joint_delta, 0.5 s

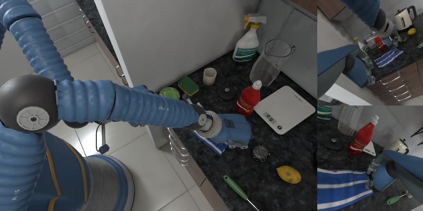R joints 135 -17 -14 94 -21 -10 51, 810 -329 39, 2 -12 -99, 91 -41 7, 32, tips 27 46 198, 42 104 200, 11 104 200, -18 65 106. L joints 135 1 65 115 72 72 -60, 586 -112 145, 26 1 -97, -97 -3 -26, 34, tips 26 -45 198, 42 -105 200, 11 -104 199, -19 -64 106. Torso joints 135. Camera 488 -458 865, 17 46 -87, 85 -52 -10

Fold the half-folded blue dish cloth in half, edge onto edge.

R498489496512504512506501t500500500m500500500r500500500 Lt500501500r500499500
